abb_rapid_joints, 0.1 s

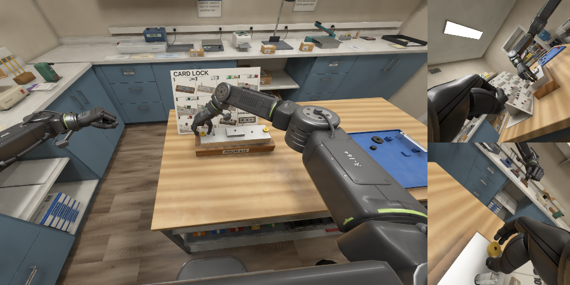R joints 83 15 -92 54 119 -62 -60, 603 1 93, -1 0 -100, 1 100 0, 33, tips 13 17 104, 20 63 105, 5 62 105, -8 34 55, -18 33 50. L joints 79 59 -93 57 -3 68 76, 598 321 170, 29 -62 -73, -24 69 -68, 0, tips 29 -54 85, 17 -35 54, 4 -34 54, -8 -32 49, -19 -32 46. Torso joints 783. Base. Head -5 48. Camera 134 -5 551, 66 -6 -75, -9 -100 0
T_ROB_R: MoveAbsJ [83.2,14.6,-91.6,54.0,118.7,-61.8,-59.7], vmax, fine, tool0;
T_ROB_R: g_MoveTo 33.4;
T_ROB_R: Set_thumb [13.0,16.5,104.0];
T_ROB_R: Set_index [19.7,62.7,105.2];
T_ROB_R: Set_middle [5.4,62.3,105.3];
T_ROB_R: Set_ring [-8.1,34.0,55.1];
T_ROB_R: Set_little [-17.7,33.2,50.0];
T_ROB_L: MoveAbsJ [78.7,59.0,-93.1,56.6,-3.1,68.3,75.7], vmax, fine, tool0;
T_ROB_L: g_MoveTo 0.0;
T_ROB_L: Set_thumb [29.4,-54.5,85.5];
T_ROB_L: Set_index [16.9,-34.7,53.6];
T_ROB_L: Set_middle [4.4,-34.0,53.7];
T_ROB_L: Set_ring [-8.2,-31.8,49.2];
T_ROB_L: Set_little [-18.7,-31.7,46.0];
Set_torso [783.0];
Set_base [0.0,0.0,0.0];
Set_head [-4.9,48.0];

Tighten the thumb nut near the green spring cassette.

T_ROB_R: MoveAbsJ [82.7,12.7,-90.9,49.7,120.6,-65.8,-66.5], vmax, fine, tool0;
T_ROB_R: g_MoveTo 33.1;
T_ROB_R: Set_thumb [13.1,16.8,104.0];
T_ROB_R: Set_index [20.2,62.8,105.2];
T_ROB_R: Set_middle [5.4,62.3,105.2];
T_ROB_R: Set_ring [-8.1,33.9,54.5];
T_ROB_R: Set_little [-17.3,33.3,49.3];
T_ROB_L: MoveAbsJ [78.5,59.0,-93.1,56.6,-3.1,68.2,75.5], vmax, fine, tool0;
T_ROB_L: Set_thumb [29.0,-55.2,85.4];
T_ROB_L: Set_index [16.9,-34.7,53.4];
T_ROB_L: Set_middle [4.4,-34.0,53.6];
T_ROB_L: Set_ring [-8.4,-32.0,49.7];
T_ROB_L: Set_little [-18.3,-31.2,45.9];
Set_torso [784.4];
Set_base [0.0,0.1,0.0];
